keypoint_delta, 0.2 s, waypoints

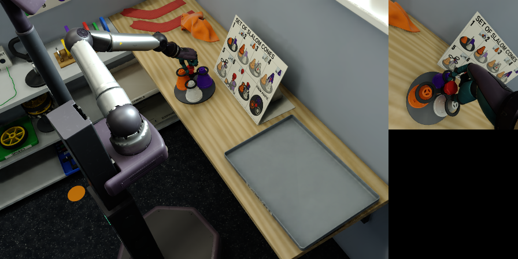R -222 1291 1461, 0 100 -1, 91 0 42, 14, tips 0 27 124, 29 66 126, 6 45 69, -10 41 62, -22 40 57. Base. Camera 1434, -12 76 64, 99 16 0

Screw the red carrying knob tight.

R500500500509500504490500495t514507498i491493497m500500499r500500499l501500500
